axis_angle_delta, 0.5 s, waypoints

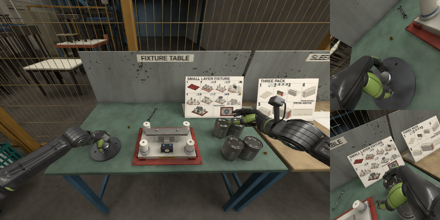R 517 -305 236, 55 61 -57, 74 -67 0, 63, tips 15 8 124, 24 86 125, 7 86 125, -10 40 66, -21 39 60. L 523 331 27, -1 1 -100, -100 0 1, 56, tips 15 -12 124, 24 -82 126, 6 -82 126, -10 -40 66, -22 -39 60. Base. Camera 109 0 582, 80 0 -60, 0 -100 0

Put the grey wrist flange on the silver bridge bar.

right position: 0.0 0.0 0.0; gripper: 6.3; thumb: 0.0 0.0 0.0; index: 0.0 0.0 0.0; middle: 0.0 0.0 0.0; ring: 0.0 0.0 0.0; little: 0.0 0.0 0.0
left position: 0.0 0.0 0.0; gripper: 3.9; thumb: 0.0 -0.7 0.0; index: 0.0 1.0 0.0; middle: 0.0 1.0 0.0; ring: 0.0 0.0 0.0; little: 0.0 0.0 -0.1
base: 0.0 0.0 0.0
